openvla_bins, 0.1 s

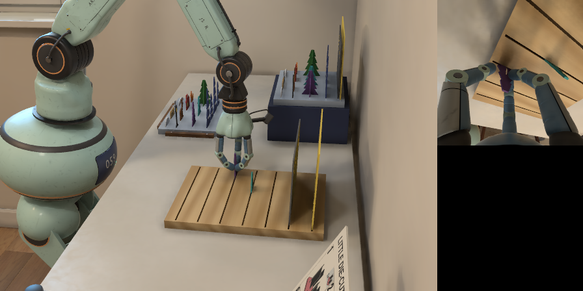R 41 51 1444, 2 92 39, -19 39 -90, 17, tips 0 -35 146, 7 1 144, -7 1 144. Base. Camera 712, -3 -90 -43

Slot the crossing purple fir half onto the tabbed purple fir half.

128 128 128 128 128 128 29 128 128 128 126 129 127 130 129 127 128 128 128
